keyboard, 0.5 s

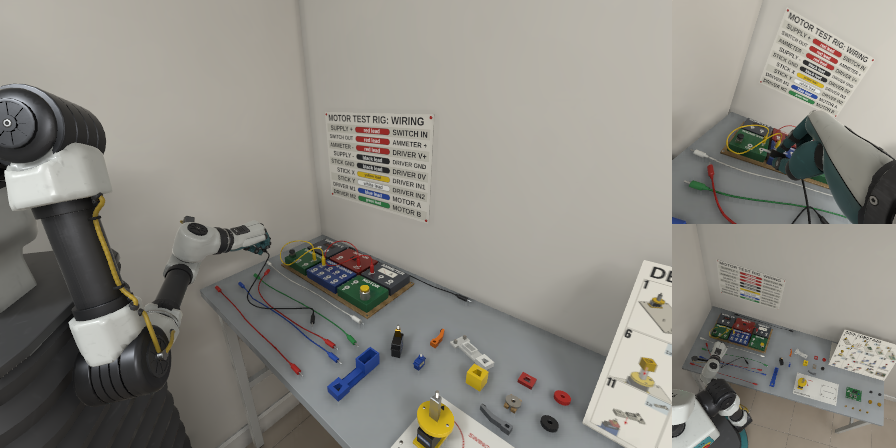R -237 417 810, 22 84 50, 72 -48 50, 2, tips 15 33 126, 17 54 126, 6 45 63, -10 43 55, -22 41 51. Base. Camera 580, -3 41 91, 100 7 0

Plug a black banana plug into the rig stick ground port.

> a25 f84 w26 k13 q1 j15 x2
